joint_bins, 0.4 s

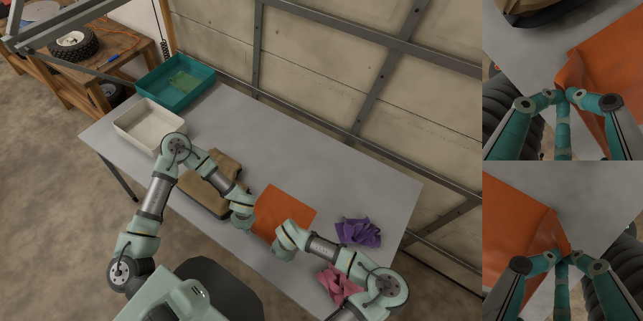R joints 101 27 -109 120 -116 87 67, 408 -90 904, 3 -1 -100, -100 1 -3, 1, tips 0 -9 147, 4 5 148, -10 4 148. L joints 112 22 -124 120 -104 69 72, 409 93 901, 2 0 -100, 100 0 2, 0, tips 0 13 146, 4 -3 146, -6 -3 146. Torso joints 343. Base. Camera 88 -130 1959, 45 33 -83, 58 -81 0

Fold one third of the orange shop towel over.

129 124 131 95 154 134 90 0 128 128 128 128 128 128 128 128 128 127 127 131 95 160 143 78 0 128 128 128 128 128 128 128 128 128 128 128 128 128
